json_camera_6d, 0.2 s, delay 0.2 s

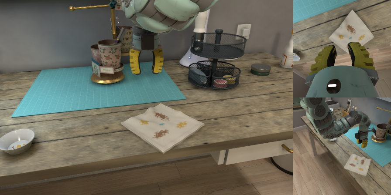R -1 -81 620, 1 88 47, 100 -5 7, 32. Camera 385, -1 -89 -46
{"arm": {"position": [-0.001, -0.081, 0.620], "rotation": [-0.082, -0.470, 0.879, 0.997, -0.049, 0.067], "gripper": 0.032}}

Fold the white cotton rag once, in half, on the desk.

{"arm": {"position": [0.052, -0.079, 0.627], "rotation": [-0.380, -0.429, 0.819, 0.925, -0.192, 0.329], "gripper": 0.030}}
